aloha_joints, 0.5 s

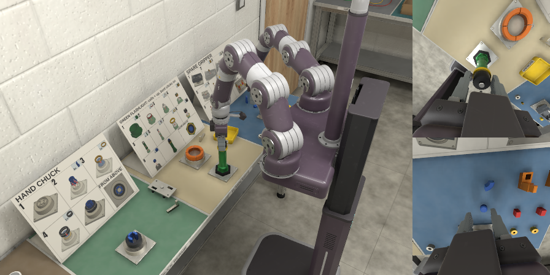R joints 40 76 -2 74 0 32 -39, 434 -501 52, -1 1 -100, 0 -100 -1, 42. L joints -30 28 31 101 1 21 55, 367 12 169, -1 0 -100, 43 -90 -1, 48. Torso joints 819. Base. Camera -197 1077 1221, 39 -66 -64, -88 -48 -5
[-0.518, 0.480, 0.542, 1.763, 0.011, 0.364, 0.956, 0.51, 0.694, 1.322, -0.027, 1.296, -0.006, 0.560, -0.689, 0.45, 0.819, 0.000, 0.000, 0.000]

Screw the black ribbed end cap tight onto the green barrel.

[-0.518, 0.478, 0.545, 1.764, 0.010, 0.359, 2.024, 0.32, 0.694, 1.322, -0.027, 1.296, -0.006, 0.560, -0.689, 0.45, 0.819, 0.000, 0.000, 0.000]
